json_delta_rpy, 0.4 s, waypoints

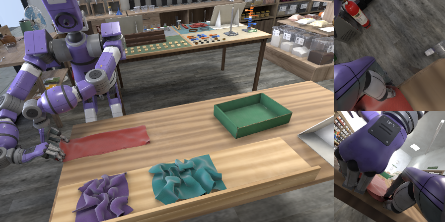R 536 -126 10, -1 67 -74, 0 74 67, 3, tips 15 37 124, 21 55 126, 4 55 126, -13 53 122. L 438 -126 10, 0 67 -74, 0 74 67, 0, tips 15 -38 125, 21 -52 126, 4 -50 126, -13 -53 122. Base. Camera 1266 247 658, -81 14 -57, 22 97 -7

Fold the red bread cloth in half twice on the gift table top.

{"right": {"position": {"x": 0.0, "y": 0.2, "z": 2.8}, "rotation": {"roll": -0.2, "pitch": -0.4, "yaw": 0.0}, "grip": 0.00, "thumb": {"thumb_x": 0.0, "thumb_y": 8.0, "thumb_z": -0.3}, "index": {"index_x": 0.1, "index_y": -7.5, "index_z": -0.7}, "middle": {"middle_x": -0.2, "middle_y": -8.4, "middle_z": -0.2}, "ring": {"ring_x": 0.0, "ring_y": -6.5, "ring_z": 0.1}}, "left": {"position": {"x": 0.5, "y": 0.6, "z": 3.0}, "rotation": {"roll": -0.7, "pitch": 0.0, "yaw": 0.0}, "thumb": {"thumb_x": 0.8, "thumb_y": -14.7, "thumb_z": -4.1}, "index": {"index_x": -0.8, "index_y": 10.0, "index_z": -3.2}, "middle": {"middle_x": 0.9, "middle_y": 6.2, "middle_z": -1.7}, "ring": {"ring_x": 0.0, "ring_y": 6.0, "ring_z": 0.0}}, "base": {"forward": 0.1, "left": 0.0, "turn_left": 0.0}}
